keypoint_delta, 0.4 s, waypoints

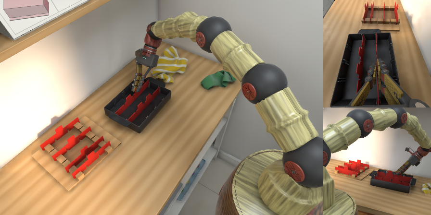R -107 848 887, -32 81 -49, -84 -1 54, 2. Camera 927, 1 74 67, 100 -1 0

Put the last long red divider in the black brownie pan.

R500514498496502506504502502
